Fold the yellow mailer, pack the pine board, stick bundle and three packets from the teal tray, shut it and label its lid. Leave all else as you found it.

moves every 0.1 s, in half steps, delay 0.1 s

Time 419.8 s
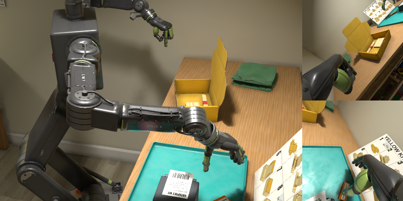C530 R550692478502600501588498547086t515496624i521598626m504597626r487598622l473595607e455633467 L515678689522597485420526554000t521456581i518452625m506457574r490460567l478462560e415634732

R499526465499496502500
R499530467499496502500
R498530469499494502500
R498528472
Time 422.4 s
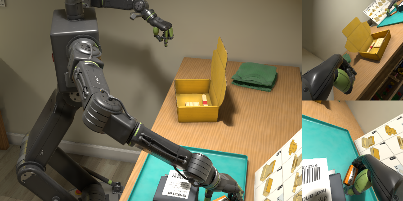C530 R549719467500600500586500552078t515501625i521595626m504594625r487595622l472596607e465637470 L515678689522597485420526554000t521456581i518452625m506457574r490460567l478462560e415634732

Rt500510500i500489500m500488500r500489500l500490503
Ri500489500r500489500
Rt500502500i500499500m500499500r500494500l500494501
Rt500506500i500499500m500500499r500497500l500497500
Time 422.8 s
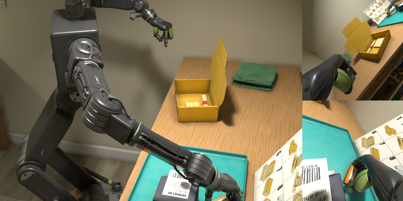C530 R549718467500600500586500552064t515507625i521587626m504586625r487584622l472586609e465637470 L515678689522597486420526554000t521456581i518452625m506457574r490460567l478462560e415634732

Rt500512500i500496500m500499500
Rm500497500
Rt501512499i500492500m500494500r500498500l500498500
hold
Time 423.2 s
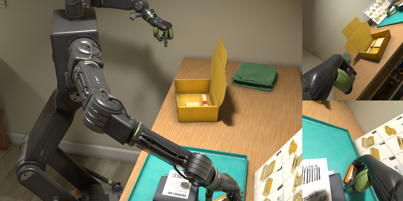C530 R549718467500600500586500552061t515510625i521586626m504587625r487582622l472583609e465637470 L515678689522597485420526554000t521456581i518452625m506457574r490460567l478462560e415634732

Rr500498500
Rt500511499
R499494502
R499478502
R500462503
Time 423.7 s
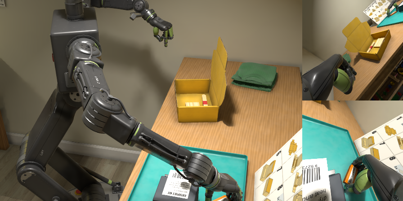C530 R549718467500600500586500552061t515510625i521586626m504586625r487581622l472583609e465637469 L515678689522597485420526554000t521456581i518452625m506457574r490460567l478462560e415634732

R500456506
R502456507
R504456514500504500500
R504456522500506500500
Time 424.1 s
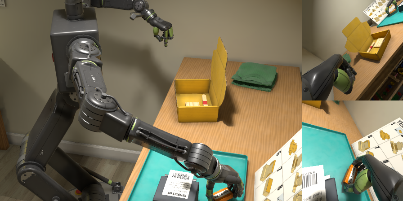C530 R550709469500600500586500551061t515510625i521586626m504586625r487581622l472583609e461635468 L515678689522597485420526554000t521456581i518452625m506457574r490460567l478462560e415634732

R503454537500506500500
R502456549500506500500
R500464558500508500500
R499472565500510500500
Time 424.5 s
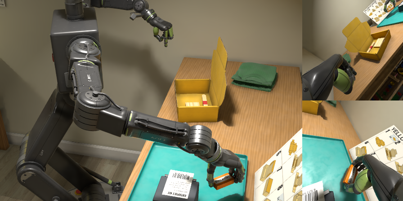C530 R551699477500600500588500547061t515510625i521586626m504586625r487581622l472583609e458634468 L515678689522597486420526554000t521456581i518452625m506457574r490460567l478462560e415634732

R498478570500510500500
R497484574500510500500
R493486581502512501500
R492486588502514501500
